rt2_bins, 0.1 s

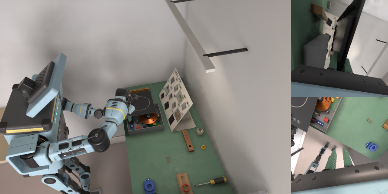R 492 21 310, 2 0 -100, 68 -73 1, 20. L 465 352 99, 99 0 17, -17 2 99, 14. Base. Camera 530 -1022 1454, 6 73 -68, 98 -16 -8

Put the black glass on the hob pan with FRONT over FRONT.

0 128 128 128 128 128 128 208 127 113 127 128 128 127 255 128 128 128
